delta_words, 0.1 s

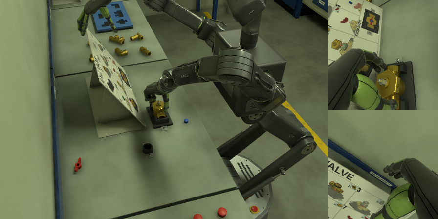R -255 595 1142, 0 100 0, -96 0 -28, 96, tips 15 -12 123, 21 106 124, 4 106 125, -13 107 122, -28 104 102. L -29 861 1017, 0 100 1, 65 0 -76, 66, tips 15 -6 125, 24 -87 126, 6 -87 126, -10 -40 66, -21 -39 60. Base. Camera 928, -1 66 75, 100 1 0

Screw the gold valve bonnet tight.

R left 1 near 2 tipaway 0t500500500 L near 2 ccw 4 open 1t500500500i500500500m500500500r500500500l500500500 B500500500
